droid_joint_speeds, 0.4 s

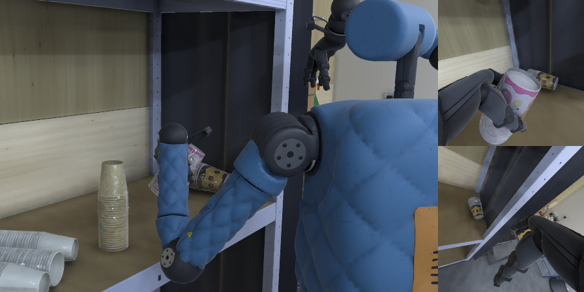R joints 130 9 -75 91 -95 104 -99, 469 25 388, 0 0 -100, 100 0 0, 96, tips 17 -13 122, 29 106 123, 6 107 125, -18 107 121. L joints 19 31 22 127 41 -82 33, 529 387 144, 44 -35 -83, -88 -37 -30, 76, tips 18 1 124, 27 -89 125, 6 -93 125, -17 -95 121. Torso joints 290. Camera -827 560 481, 96 -20 -19, -20 -98 3

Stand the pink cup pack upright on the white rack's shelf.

[0.00, 0.00, 0.00, 0.00, 0.00, 0.00, 0.00, 0.00, 0.000, 0.000, 0.000, 0.000, 0.000, 0.000, 0.000, 0.000, 0.000, 0.000, 0.000, 0.000, -0.19, -0.31, 0.38, 0.05, 0.10, 0.07, 0.25, 0.36, 0.000, 0.000, 0.000, 0.000, 0.000, 0.000, 0.000, 0.000, 0.000, 0.000, 0.000, 0.000, 0.002]
